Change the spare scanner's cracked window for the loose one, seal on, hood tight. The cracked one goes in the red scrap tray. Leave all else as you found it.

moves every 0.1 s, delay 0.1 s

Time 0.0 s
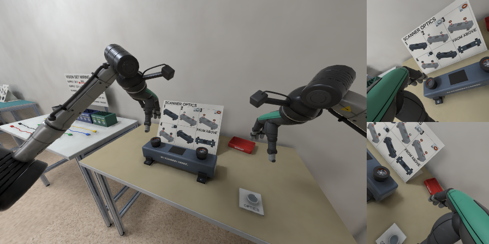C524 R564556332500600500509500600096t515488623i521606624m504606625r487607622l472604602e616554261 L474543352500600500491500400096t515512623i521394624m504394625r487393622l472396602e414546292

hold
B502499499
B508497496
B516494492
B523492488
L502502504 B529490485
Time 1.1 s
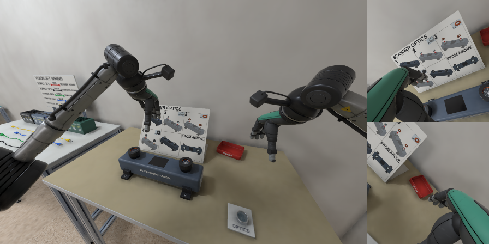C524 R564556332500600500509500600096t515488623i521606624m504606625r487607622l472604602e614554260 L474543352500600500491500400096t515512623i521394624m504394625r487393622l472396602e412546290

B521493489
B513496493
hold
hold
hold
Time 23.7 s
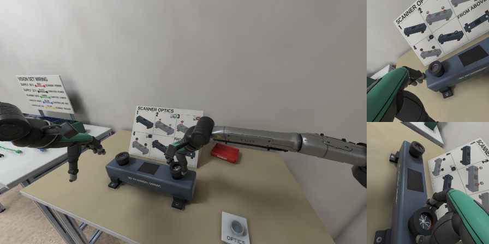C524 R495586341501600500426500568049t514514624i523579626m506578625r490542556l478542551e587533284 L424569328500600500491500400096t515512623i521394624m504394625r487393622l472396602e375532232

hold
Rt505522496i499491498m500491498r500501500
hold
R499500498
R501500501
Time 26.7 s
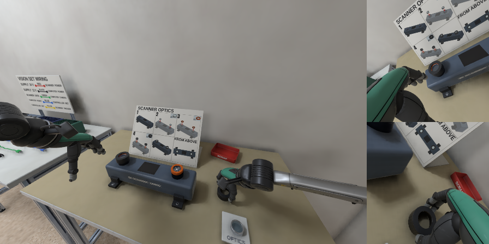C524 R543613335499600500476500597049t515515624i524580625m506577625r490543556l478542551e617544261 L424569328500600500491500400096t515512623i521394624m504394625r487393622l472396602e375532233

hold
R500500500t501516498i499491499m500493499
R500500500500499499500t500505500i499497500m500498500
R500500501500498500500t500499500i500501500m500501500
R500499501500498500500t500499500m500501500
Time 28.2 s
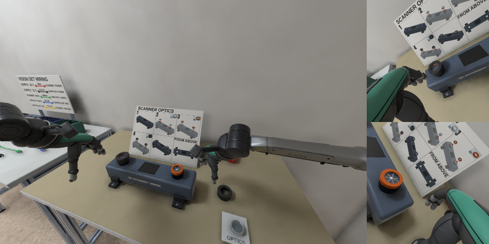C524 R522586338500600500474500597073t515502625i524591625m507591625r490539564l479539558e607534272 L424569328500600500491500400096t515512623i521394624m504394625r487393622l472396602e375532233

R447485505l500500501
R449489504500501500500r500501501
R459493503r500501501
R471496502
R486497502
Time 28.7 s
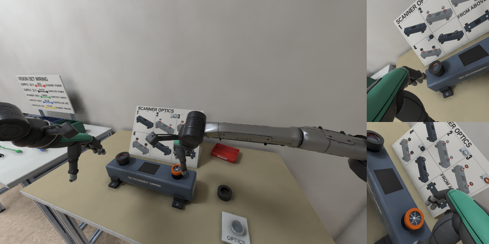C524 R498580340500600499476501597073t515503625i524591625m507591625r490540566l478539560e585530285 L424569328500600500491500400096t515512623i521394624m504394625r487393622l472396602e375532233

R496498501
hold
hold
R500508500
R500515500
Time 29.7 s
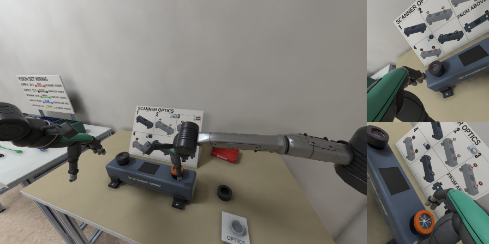C524 R495587340500600500476500597073t515503625i524591625m507591625r490540566l478539560e582533287 L424569328500600500491500400096t515512623i521394624m504394625r487393622l472396602e375532233

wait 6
R501500500t500504500i500495500m500495500
hold
Rt500504500i500495500m500495500
Rt500504500i500495500m500495500
Rt500504500i500495500m500495500
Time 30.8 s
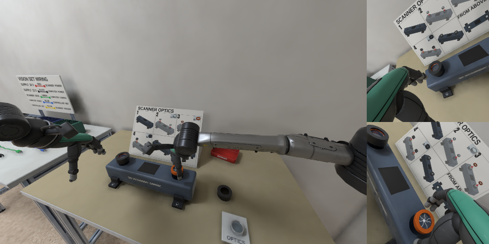C524 R495587340500600500476500597064t515507625i524586625m506585625r490540566l478539560e582533287 L424569328500600500491500400096t515512623i521394624m504394625r487393622l472396602e375532233

Rt500504500i500495500m500495500
Rt500504500i500495500m500495500
Rt500504500i500495500m500495500
Rt500504500i500495500m500495500
Rt500504500i500495500m500495500
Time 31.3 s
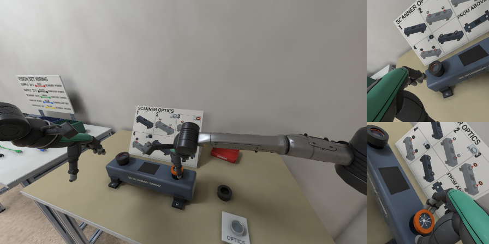C524 R495587340500600500476500597050t515513625i524577626m506577625r490540566l478539560e582533287 L424569328500600500491500400096t515512623i521394624m504394625r487393622l472396602e375532233

Rt500504500i500494500m500495500
Rt500505500i500499500m500499500
Rt500505500
Rt500504499i499496499m500497499
Rt501510499i499492499m500492498r500500498l501500498
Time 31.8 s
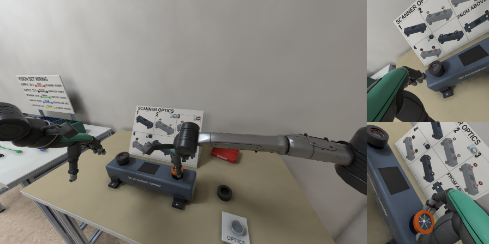C524 R495587340500600500476500597043t515517625i524575626m506575626r490540566l478539560e582533287 L424569328500600500491500400096t515512623i521394624m504394625r487393622l472396602e375532233

Rt501516497i499489498m500489497r500500497
Rr500500497l501500497
Rt501516497r500500497
Rr500500497l501500497
Rt502516497r500500497
Rr500500497l500500498
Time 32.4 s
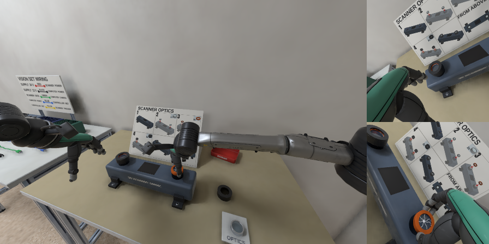C524 R495587340500600500476500597040t515518624i524573625m507574626r490540561l479539556e582533287 L424569328500600500491500400096t515512623i521394624m504394625r487393622l472396602e375532233

R500499500r500501497l500500498
R501499501
R501498501t501513498i499492499m499492498r500501498l500501498
R500496500t501511498i499493499m499494498
R500494500r500501499
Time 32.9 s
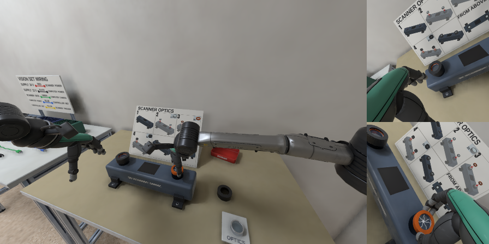C524 R495587341500600500476500597040t515518624i524573625m506573625r490541558l479540553e582533287 L424569328500600500491500400096t515512623i521394624m504394625r487393622l472396602e375532233

R500492500l500501499
R501490500r499501499
R501488500
R507489504
R519493511
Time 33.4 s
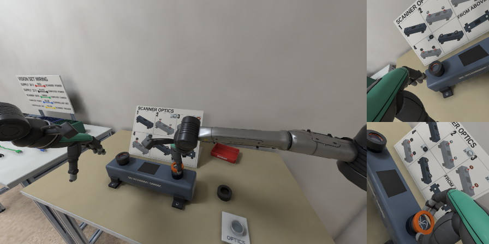C524 R495583341500600500476500597041t515517624i524573626m506572625r490542556l478541551e582531286 L424569328500600500491500400096t515512623i521394624m504394625r487393622l472396602e375532233

R532500518
R542507524
R545514526
R544519525
R540523524t500514498r500501500l500501500e517509491
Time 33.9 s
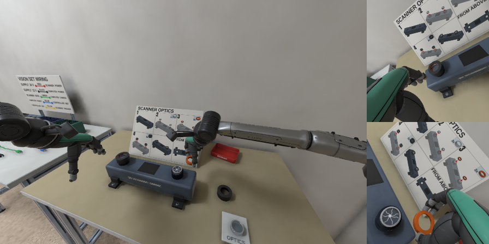C524 R512584351500600500476500597041t515517624i524573626m506572625r490542556l478541551e592533283 L424569328500600500491500400096t515512623i521394624m504394625r487393622l472396602e375532233

R537528523t500515497i499492498m500493498
R533533521t500517497i499491498
R529540516
R521540511
R512535506
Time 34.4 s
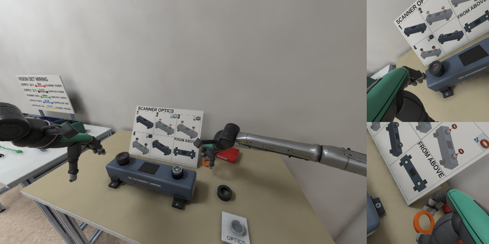C524 R530600362500600499476501597040t514517624i524573625m506572625r490543556l478542551e598540280 L424569328500600500491500400096t515512623i521394624m504394625r487393622l472396602e375532233

R505528503
R501522500t501511498i499494499m500495499
R499514499
hold
Rt501513498
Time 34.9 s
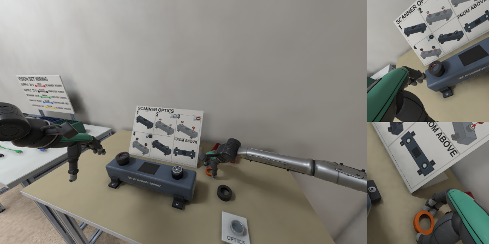C524 R534614364500600500476500597041t514517624i524572625m506572625r490543556l478542551e597547280 L424569328500600500491500400096t515512623i521394624m504394625r487393622l472396602e375532233

Rt501515498i499493499m500494499
Rt502517497i499492498m500493498
Rt501508499i499496499m500497499
R500502500500499500500t500499500i501500500m500500499
Ri500501500m500501500
R500502499499498500500t500498500i500502500m500502500
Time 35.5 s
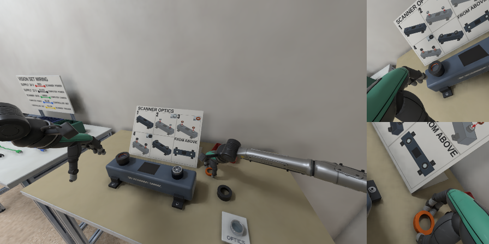C524 R533614364500600501475499597042t514516624i524573625m506573625r490543556l478542551e597547280 L424569328500600500491500400096t515512623i521394624m504394625r487393622l472396602e375532233

R500497499t500498500i500502500m500502500
R501488499t500497500i500503500m500503500
R499477498t500492500i500510500m500510500r500499502l501498502
R496468497t500492500i500511500m500511500r500498506l500499503
R489463493t501495500r500500505l501498505
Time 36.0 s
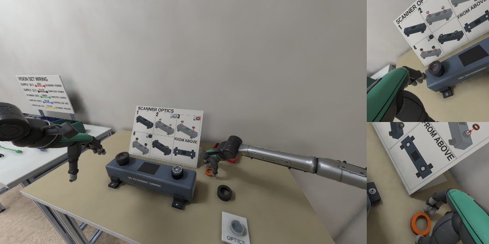C524 R533609363500600500473500596052t514512624i524578625m506578625r490542557l478541552e598545279 L424569328500600500491500400096t515512623i521394624m504394625r487393622l472396602e375532233

R479459488500501500500r500499503
R469460483r500500502
R463465479r500500502l500500502
R460472476r500500502
R457477475500501500500r500500502l500500502
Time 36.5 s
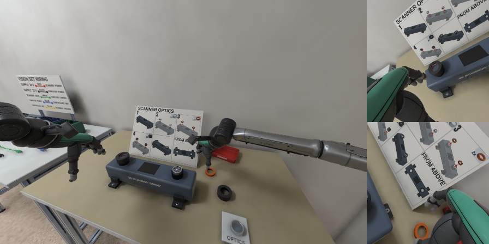C524 R522590357500600500474500597065t515507624i524586625m506586625r490541563l479539557e596536281 L424569328500600500491500400096t515512623i521394624m504394625r487393622l472396602e375532233

R457481475
R457486475r500500502e476487510
R463491477r500499501l501500501
R471495482r500499501
R482497489
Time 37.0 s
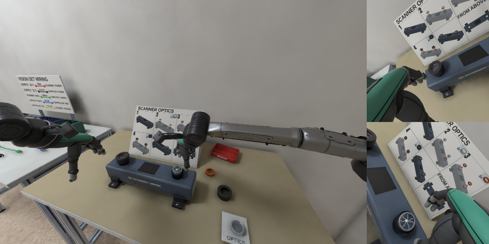C524 R500581343500600500475500597065t515507624i524586625m506586625r490541566l478539559e585530285 L424569328500600500491500400096t515512623i521394624m504394625r487393622l472396602e375532233

R492499495
hold
hold
R500507499
R500513499
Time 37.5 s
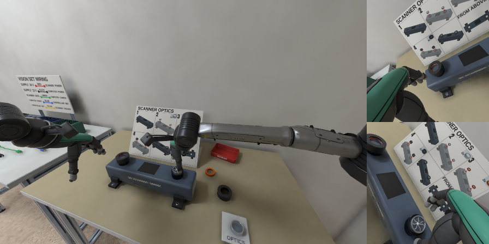C524 R495580341500600500475500597065t515507624i524586625m506586625r490540566l479539560e582529286 L424569328500600500491500400096t515512623i521394624m504394625r487393622l472396602e375532233

R500516499
R500514500
R500510499
hold
hold
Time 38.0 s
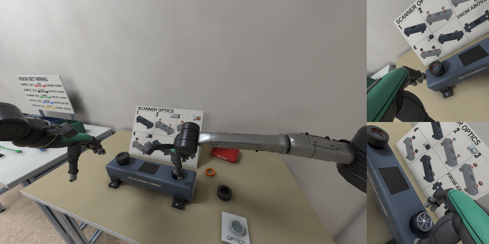C524 R495587340500600500475500597065t515507624i524586625m506586625r490540566l479539560e582532287 L424569328500600500491500400096t515512623i521394624m504394625r487393622l472396602e375532233

hold
Rt500506500i500494500m500495500
R500500500
Rt500506500i500494500m500495500
Rt500505500i500495500m501495500
R500500500i500495500m501495500
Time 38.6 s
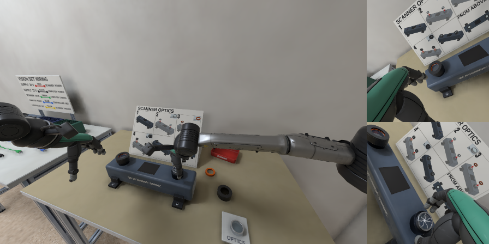C524 R495587340500600500475500597054t515512624i524581625m506582625r490540566l479539560e582532287 L424569328500600500491500400096t515512623i521394624m504394625r487393622l472396602e375532233

Rt500504500i500495500m500495500
Rt500504500i500495500m500495500
Rt500504500i500495500m500495500
Rt499504500i500495500m500495500
Rt499504500i499495500m499500500
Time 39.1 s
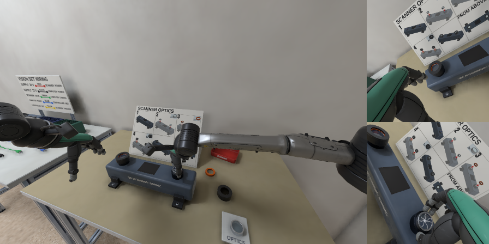C524 R495588340500600500475500597041t516518624i524573625m506574625r490540566l479539560e582532287 L424569328500600500491500400096t515512623i521394624m504394625r487393622l472396602e375532233

Rt500504500i499495500m500501500
Rt500504500i500499500m500501500
Rt500504500
Ri500496499m500497499
Rt501511498i499491498m500493498r500500497l500500498
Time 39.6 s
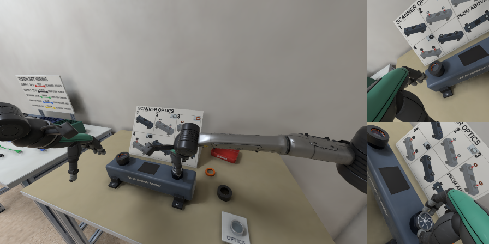C524 R495587340500600500475500597035t515523624i524571626m506575625r490540566l479539560e582532287 L424569328500600500491500400096t515512623i521394624m504394625r487393622l472396602e375532233

Rt502518495i498487497m500489497
Rt502519495i498487497r500500497l501500497
Rt503519495i498486497m500488497r500500497
Rl501500498
Rr500500497l500500498
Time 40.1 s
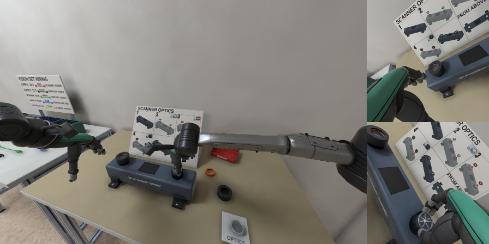C524 R495587340500600501475499597032t515525624i524570626m506574626r490540562l479539556e582532287 L424569328500600500491500400096t515512623i521394624m504394625r487393622l472396602e375532233

Rl500500498
R500498499r500501497l500500498
R500493499
R505489503500502500500r500501498l500501498
R513488511501504500500
R525492521502506500500t503520494m499492497r500501498
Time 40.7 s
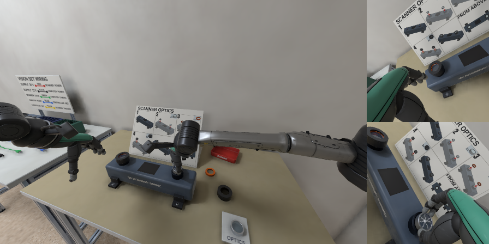C524 R496585341500600500476500597030t515525624i524569626m506571625r490541558l479540553e582531286 L424569328500600500491500400096t515512623i521394624m504394625r487393622l472396602e375532233

R535496530503507500500
R541499535504509500500r500501499l500501499
R543501536504509500500
R542500536504509500500
R542500536504509500500m500493498r499501499
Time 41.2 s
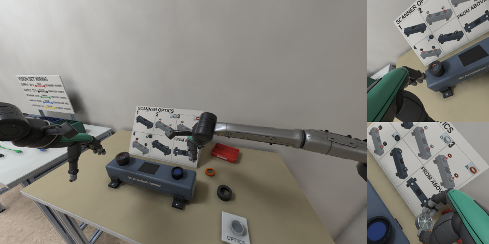C524 R513583356500600506490495599030t515525624i524569626m506570625r490542556l478541551e589532284 L424569328500600500491500400096t515512623i521394624m504394625r487393622l472396602e375532233

R543501536504510499500
R543503537504510499500
R543506537504510500500
R543508536504509500500
R542509534504509500500
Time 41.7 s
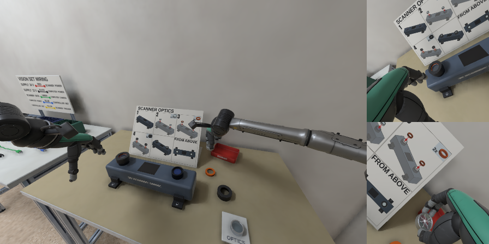C524 R536585376502599511507488599030t515525624i524569626m506570625r490543556l478541551e591534283 L424569328500600500491500400096t515512623i521394624m504394625r487393622l472396602e375532233

R542510533505509499500
R540515532505509499500
R536519530504509500500
R528521524503508500500
R517522516503506500500
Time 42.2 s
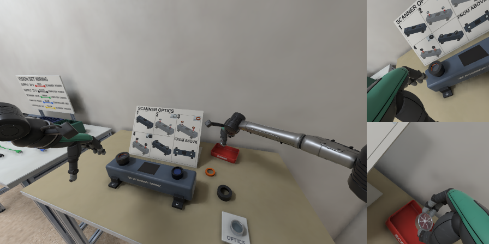C524 R557592394505598517523482596030t515525624i524569626m506570625r490543556l478541551e587540285 L424569328500600500491500400096t515512623i521394624m504394625r487393622l472396602e375532233

R507517508503504499500
R502509502
R500501500t501520495
hold
hold
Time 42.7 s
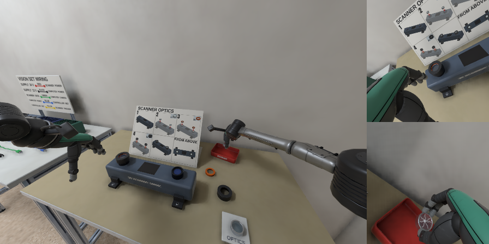C524 R562599398506598520529479594030t515525624i524569626m506570625r490543556l478541551e583544287 L424569328500600500491500400096t515512623i521394624m504394625r487393622l472396602e375532233

hold
R499509499
R499519498
R500523499t504520494
R501519500
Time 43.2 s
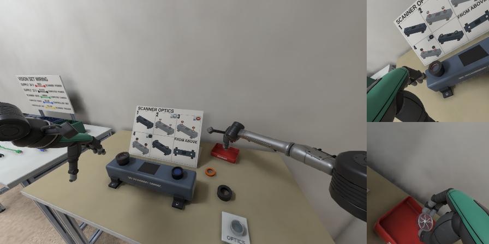C524 R562601398507598520528479594030t514524624i524569626m506570625r490543556l478541551e583546287 L424569328500600500491500400096t515512623i521394624m504394625r487393622l472396602e375532233

R500517500
R499517500
R499510500
R500503500
hold
